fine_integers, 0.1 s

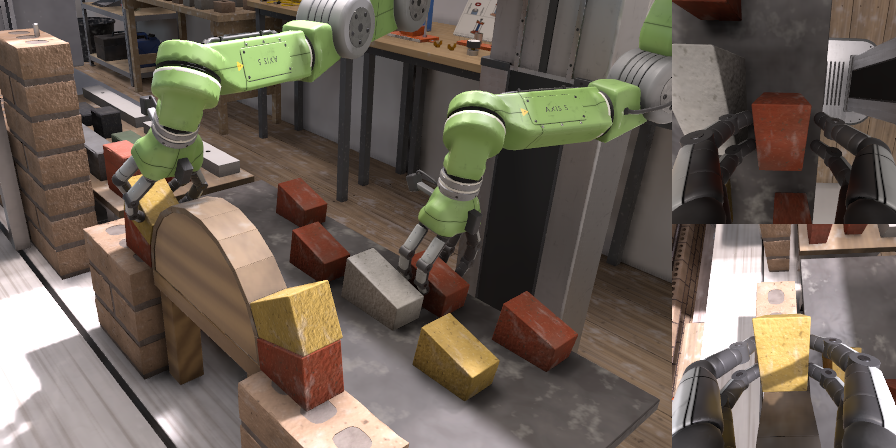R 607 -190 155, 0 -53 -85, -100 0 -1, 49, tips 18 -34 146, 18 32 145, -18 32 146, -18 -33 146. L 286 92 51, 0 -17 -99, -100 0 0, 65, tips 19 41 146, 18 -40 146, -18 -41 146, -18 41 146. Base. Camera 958 645 550, -58 -69 -44, -77 64 3
60666,-19042,15514,19012,-19110,5524,4916,1820,-3355,14570,1842,3160,14549,-1842,3197,14557,-1842,-3318,14591,28574,9230,5056,21340,-21261,1786,6485,1855,4074,14599,1842,-4011,14612,-1842,-4061,14636,-1842,4084,14646,0,0,0

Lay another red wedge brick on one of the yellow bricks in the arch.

60636,-18974,15658,19018,-19106,5540,3424,1828,-258,13476,1842,-1156,12586,-1842,-1187,12605,-1842,1082,12694,28584,9163,5011,21346,-21272,1851,6573,1855,4108,14597,1842,-4011,14617,-1842,-4088,14638,-1842,4112,14640,9,-1,1
